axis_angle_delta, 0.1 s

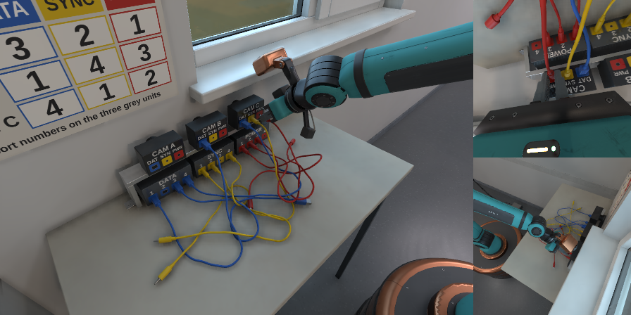R 669 358 119, 68 23 -69, -31 95 0, 12. Camera 131 655 506, 70 -26 -66, -37 -93 -3

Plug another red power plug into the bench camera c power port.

position: 0.0 0.0 0.0; gripper: 0.0
